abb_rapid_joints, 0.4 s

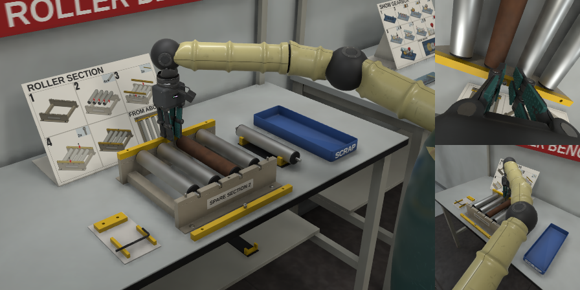R joints 105 -16 83 46 -72 -92 -135, 806 358 117, 0 0 -100, -29 96 0, 18. Torso joints 505. Camera -442 853 783, 78 -41 -47, -46 -89 -1
MoveAbsJ [104.6,-15.7,82.9,46.4,-72.3,-91.9,-135.1], vmax, fine, tool0;
g_MoveTo 17.8;
Set_torso [505.0];

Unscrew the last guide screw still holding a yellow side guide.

MoveAbsJ [105.6,-17.6,80.2,43.6,-69.2,-91.1,-87.2], vmax, fine, tool0;
